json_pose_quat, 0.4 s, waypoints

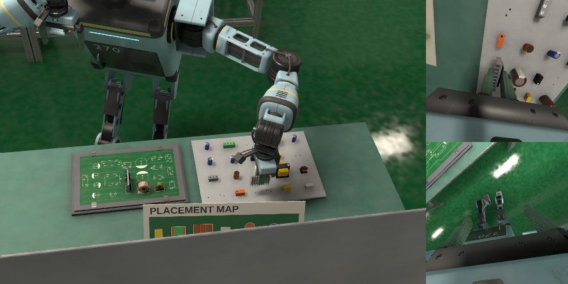R 269 -129 1150, 0 0 -100, 0 -100 0, 110. L 483 556 932, 1 0 -100, -94 -34 -1, 15. Base. Camera 1500 529 2267, -64 -8 -76, -19 98 6
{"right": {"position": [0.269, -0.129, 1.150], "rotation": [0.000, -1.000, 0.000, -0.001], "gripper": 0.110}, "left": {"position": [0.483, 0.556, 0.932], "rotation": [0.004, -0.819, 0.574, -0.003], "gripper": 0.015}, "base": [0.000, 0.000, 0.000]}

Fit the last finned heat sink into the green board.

{"right": {"position": [0.269, -0.129, 1.149]}, "left": {"position": [0.487, 0.397, 0.938], "rotation": [0.002, -0.818, 0.575, -0.002], "gripper": 0.000}}
